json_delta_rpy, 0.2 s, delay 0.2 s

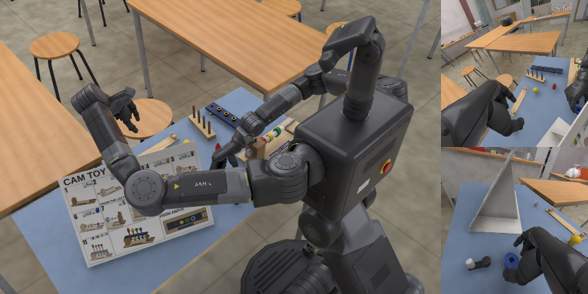R 358 125 780, -34 28 -90, 65 76 0, 36, tips 15 12 124, 15 81 126, 7 44 74, -10 40 66, -22 40 59. L 537 330 1050, -22 -26 -94, -77 64 0, 23, tips 15 -21 124, 15 -73 125, 6 -43 74, -10 -40 66, -22 -39 60. Base. Camera -320 740 1878, 52 -46 -72, -67 -74 0

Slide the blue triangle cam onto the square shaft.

{"right": {"position": {"x": 0.0, "y": 0.3, "z": -3.9}}}
